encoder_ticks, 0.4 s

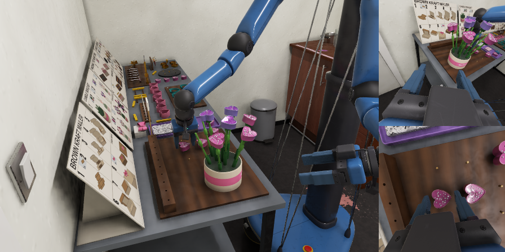R joints -19 40 32 -15 -80 120, 591 -102 50, -4 -28 -96, -99 13 1, 57. L joints 57 4 91 70 -103 -90, 439 391 205, 66 -66 -36, -71 -71 0, 73. Torso joints 839. Base. Camera 899 829 660, -30 -83 -48, -93 37 -6
1834,2498,2418,1878,1135,3414,57,2695,2099,3078,2839,880,1028,73,839,0,0,2048

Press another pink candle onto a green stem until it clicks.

1838,2520,2350,1875,1181,3423,57,2695,2099,3079,2839,880,1028,73,839,0,0,2048
